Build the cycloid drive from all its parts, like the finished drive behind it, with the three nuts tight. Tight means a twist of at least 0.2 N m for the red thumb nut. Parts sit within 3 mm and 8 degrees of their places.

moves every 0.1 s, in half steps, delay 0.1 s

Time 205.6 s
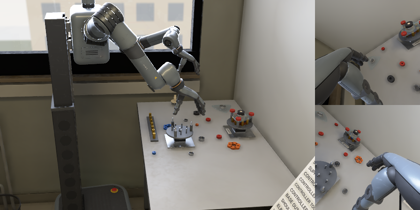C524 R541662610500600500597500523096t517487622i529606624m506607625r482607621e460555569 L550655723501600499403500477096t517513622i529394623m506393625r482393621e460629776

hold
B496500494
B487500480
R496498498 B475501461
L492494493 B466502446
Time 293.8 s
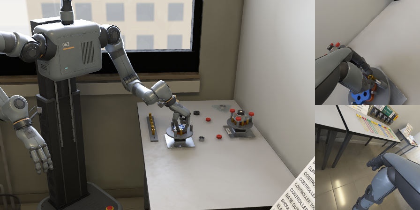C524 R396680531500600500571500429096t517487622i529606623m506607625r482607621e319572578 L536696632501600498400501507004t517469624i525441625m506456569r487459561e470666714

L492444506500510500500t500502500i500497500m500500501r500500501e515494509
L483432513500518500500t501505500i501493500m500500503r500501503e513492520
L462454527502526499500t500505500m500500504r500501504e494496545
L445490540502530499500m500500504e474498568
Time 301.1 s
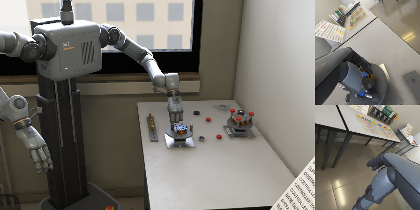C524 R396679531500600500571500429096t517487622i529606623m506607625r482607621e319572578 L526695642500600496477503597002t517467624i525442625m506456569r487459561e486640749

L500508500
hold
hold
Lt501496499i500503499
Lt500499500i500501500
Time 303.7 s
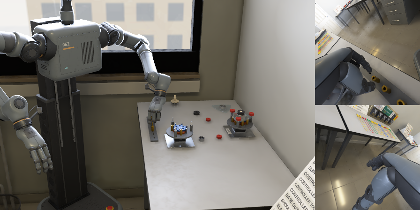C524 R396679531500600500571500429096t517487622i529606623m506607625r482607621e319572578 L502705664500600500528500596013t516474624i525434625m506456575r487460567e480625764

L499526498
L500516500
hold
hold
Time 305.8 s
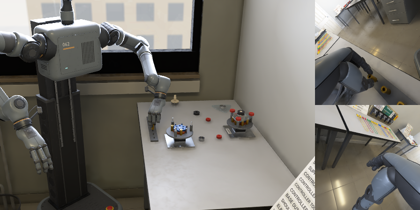C524 R396679531500600500571500429096t517487622i529606623m506607625r482607621e319572578 L502705663500600500528500596002t516467623i525442625m506456570r487459562e480627763

L539422472
L552424463500498500500
L561430455
L565438453500498500500
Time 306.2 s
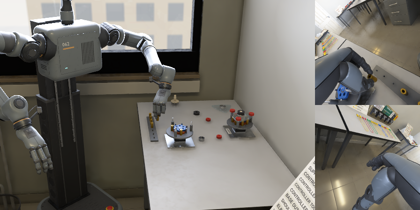C524 R396679531500600500571500429096t517487622i529606623m506607625r482607621e319572578 L510689658500600500528500596002t516467623i525442625m506456570r487459562e486622761

L571456448500498500500
L576476444
L580496441500498500500
L580514443
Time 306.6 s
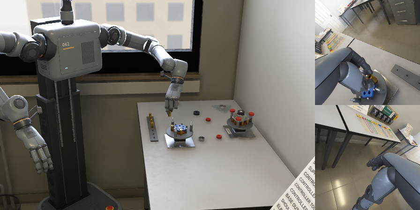C524 R396679531500600500571500429096t517487622i529606623m506607625r482607621e319572578 L525680647500600500527500596002t516467623i525442625m506456570r487459562e496624750

L572526447499498498500
L561530455
L541530471
L520526487
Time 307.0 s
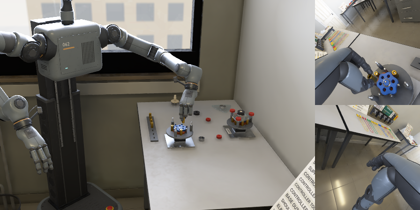C524 R396680531500600500571500429096t517487622i529606623m506607625r482607621e319572578 L541684636499600500526500597002t516467623i525442625m506456570r487459562e502631734

L506518498
hold
hold
hold
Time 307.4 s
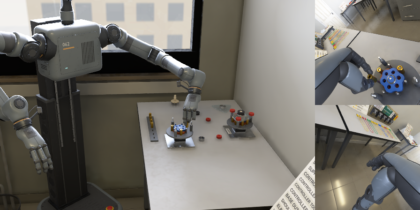C524 R396679531500600500571500429096t517487622i529606623m506607625r482607621e319572578 L543688634500600500525500597002t516467623i525442625m506456570r487459562e503633730

hold
L500500503496500501500
L501502504491500502500
L500506503
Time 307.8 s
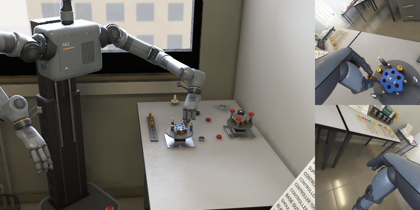C524 R396680531500600500571500429096t517487622i529606623m506607625r482607621e319572578 L543688634500600497525503597002t516467623i525442625m506456570r487459562e502633731

L498510501
L500510500
L500510500
L500510500
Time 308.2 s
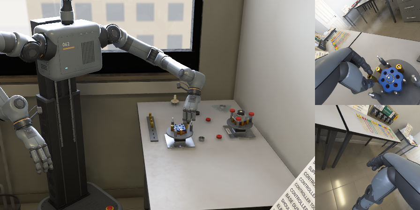C524 R396680531500600500571500429096t517487622i529606623m506607625r482607621e319572578 L543690635499600496525504597002t516467623i525442625m506456570r487459562e502634731

L498510501
L498508501
L500510500
L500510500
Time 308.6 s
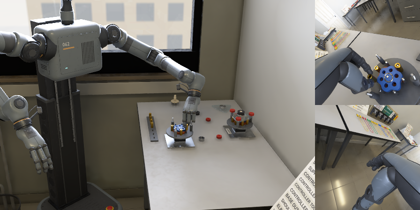C524 R396679531500600500571500429096t517487622i529606623m506607625r482607621e319572578 L543692635500600496525504597002t516467623i525442625m506456570r487459562e501635731

L500510500
L500510500
L500510500
L500508500
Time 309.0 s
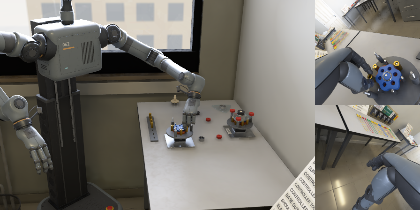C524 R396680531500600500571500429096t517487622i529606623m506607625r482607621e319572578 L543694635499600496525504597002t516467623i525442625m506456570r487459562e501636731

L500508500
L500510500
L500510500
hold
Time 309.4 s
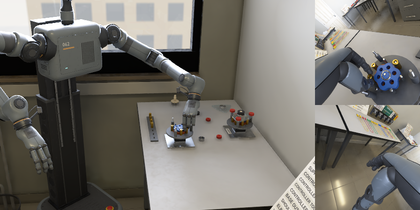C524 R396680531500600500571500429096t517487622i529606623m506607625r482607621e319572578 L543696635499600496525504597002t516467623i525442625m506456570r487459562e501636730

hold
L500500500
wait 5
Lt501498500i500502499r500500499
Lt500499500i500501500r500500499
Lt500501500i500499500r500500501
Lt500502500i500498500r500500501
Lt500502500i500498500
Lt500503500i500497500
Lt500502500i500497500m500500502r500500501
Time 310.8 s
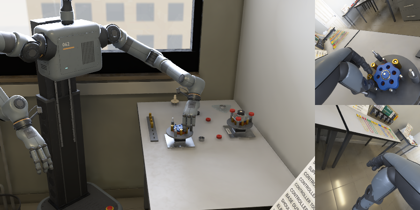C524 R396680531500600500571500429096t517487622i529606623m506607625r482607621e319572578 L543697635500600496525504597005t516469624i525440625m506456570r487459562e501637730

Lm500500503r500501503
Lt501500500m500500504
Li500499500m500500503r500500503
hold
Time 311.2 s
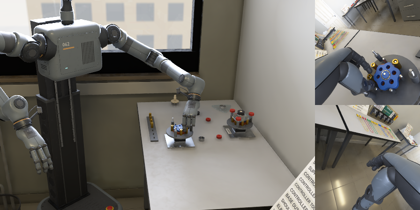C524 R396679531500600500571500429096t517487622i529606623m506607625r482607621e319572578 L543697635500600496525504597008t516471624i525437625m506456573r487460565e501637730

L500498500m500500501r500500501
L498490501
L498474501
L495456506501494502500t500504500i500497500
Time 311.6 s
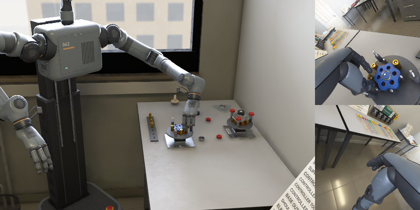C524 R396680531500600500571500429096t517487622i529606623m506607625r482607621e319572578 L543695635500600496525504597008t517471624i525436625m506456575r487460567e501636730

L483440518501482502500
L465442537501466502500
L446462554501452502500i500499500
L433486564501444502500
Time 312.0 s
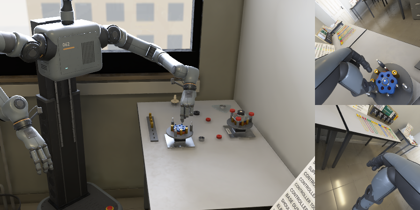C524 R396680531500600500571500429096t517487622i529606623m506607625r482607621e319572578 L538684640500600496507504600013t517475624i525433625m506456575r487460567e499631740

L430498564501442502500e431488591
L434504558500442503500e419512575
L439510555501440502500e408534558
L442518555503440500500
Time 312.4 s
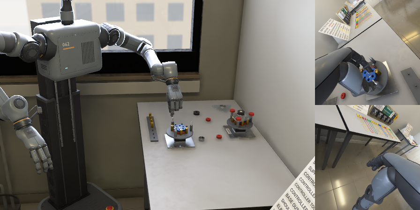C524 R396679531500600500571500429096t517487622i529606623m506607625r482607621e319572578 L524683653500600497465503594013t517475624i525433625m506456575r487460567e485628759

L444528556503440500500
L444540556503438500500
L444550556504438502500
L446556554504442502500
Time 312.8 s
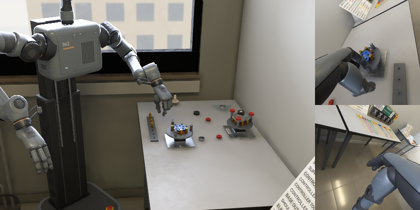C524 R396679531500600500571500429096t517487622i529606623m506607625r482607621e319572578 L512690665500600498428502569013t517475624i525433625m506456575r487460567e461639765

L446556552503452500500
L455550543503464500500
L469540529503480500500
L484528515503492500500
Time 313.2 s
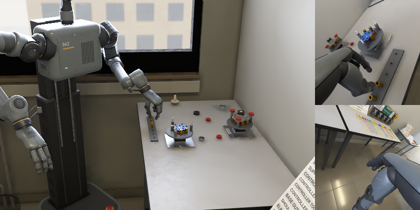C524 R396679531500600500571500429096t517487622i529606623m506607625r482607621e319572578 L501700674500600499410500543013t517475624i525433625m506456575r487460567e438645765

hold
hold
hold
hold
L504514499t500498500i500502500
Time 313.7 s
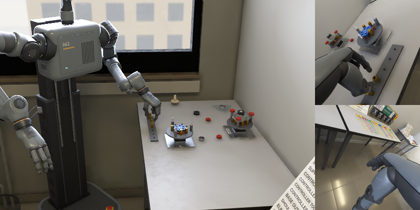C524 R396680531500600500571500429096t517487622i529606623m506607625r482607621e319572578 L500703675500600500409500541013t517475624i525433625m506456575r487460567e434646764

L508526497t500495499i499504499m500500498r500500498
L505530496t500498500i500502500m500500501r500501500
L502526499i500499500m500500501r500500501
L500516500t500502500r500500501
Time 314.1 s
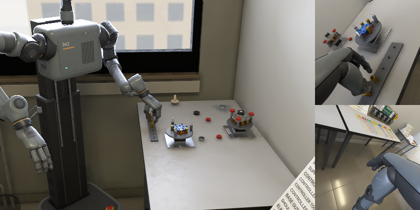C524 R396680531500600500571500429096t517487622i529606623m506607625r482607621e319572578 L501707675500600500409500541009t517471623i525436625m506456574r487460566e434647763

Lt500501500
hold
Lt500498500i500502500
Lt500496500i500504500
Li500504500
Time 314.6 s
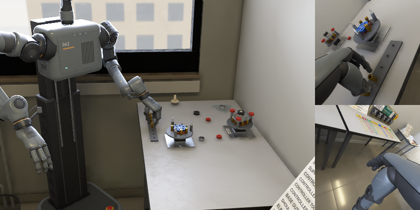C524 R396679531500600500571500429096t517487622i529606623m506607625r482607621e319572578 L501709675500600500409500541011t517473623i525435625m506456575r487460567e434648762

Lt500496500i500505500
Lt500497500i500505500
Lt500497500i500505500
Lt500499500
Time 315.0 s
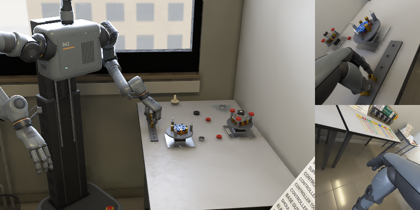C524 R396679531500600500571500429096t517487622i529606623m506607625r482607621e319572578 L501709675500600500409500541003t517468623i525440625m506456575r487460567e434648762

Lt501497499i500503498m500500499r500500499
Lm500500497r500500497
Lt501495499i500504499
Lm500500497r500500497
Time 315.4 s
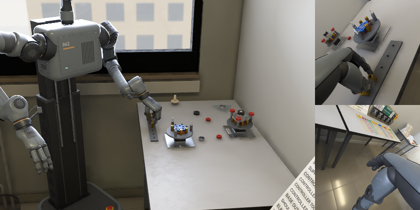C524 R396680531500600500571500429096t517487622i529606623m506607625r482607621e319572578 L501709675500600500409500541002t517468623i525442624m506456574r487460565e434648762

Lt500496499m500500497
Lr500499498
L500498500
L500482500e506494508
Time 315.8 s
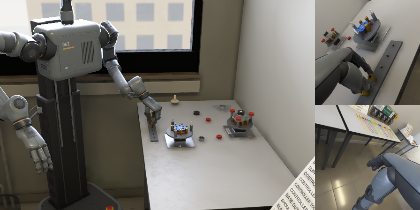C524 R396679531500600500571500429096t517487622i529606623m506607625r482607621e319572578 L501709675500600500409500541002t516467623i524442625m506456570r487460562e434648762

L503462498e512492509
L519440488500496500500e524504499
L536424475500492500500e541522481
L552422463500490500500e560536464
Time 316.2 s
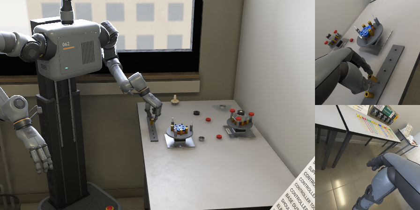C524 R396679531500600500571500429096t517487622i529606623m506607625r482607621e319572578 L503702674500600499408500540002t516467623i524442625m506456570r487459562e437647763

L566430454500488500500e577544446
L574436448500488500500e584544432
L578440447502488499500e587538423
L580452446502488499500e586528418
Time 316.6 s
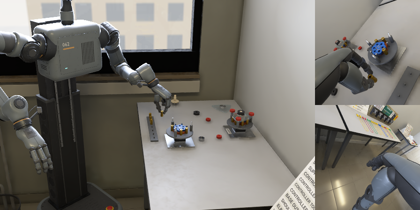C524 R396679531500600500571500429096t517487622i529606623m506607625r482607621e319572578 L516686665500600499405500532001t516467623i524442625m506456570r487459562e452656753

L580472443500488500500e580520421
L575504447500488500500e560512431
L564532456500492500500e540506447
L540542474499496498500
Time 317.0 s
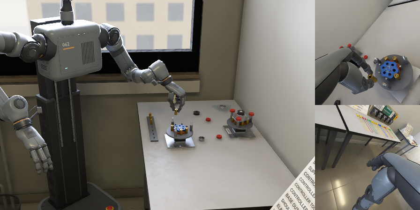C524 R396680531500600500571500429096t517487622i529606623m506607625r482607621e319572578 L533681654499600500403499524001t516467623i524442625m506456570r487459562e469660736

L517536489499498498500
L503522498
hold
L498502501
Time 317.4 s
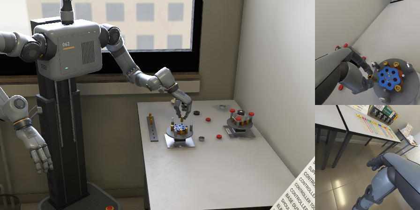C524 R396679531500600500571500429096t517487622i529606623m506607625r482607621e319572578 L539688650499600500402500522001t516467623i524442625m506456570r487459562e471661732

hold
L500500500499500498500t502496499i500505498m500500499
L500500503495500496500
L499502506492500493500
